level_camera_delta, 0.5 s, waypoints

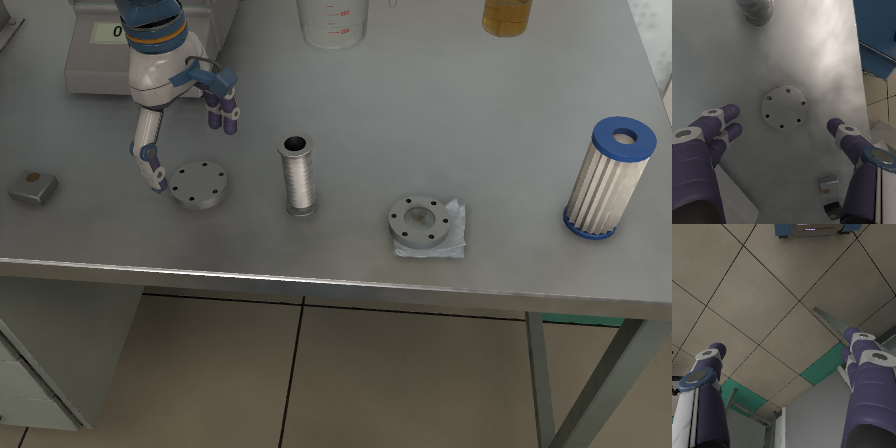R 437 473 106, 0 100 0, -63 0 78, 126, tips 0 -75 146, 12 74 147, -12 74 147. L -186 498 534, 0 100 -1, -52 -1 -85, 96, tips 0 57 145, 12 -56 147, -12 -56 147. Camera 565, -3 77 64, 100 4 0

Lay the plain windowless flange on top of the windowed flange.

R500501499 L497511501500500501498t500497500i500503500m500502500
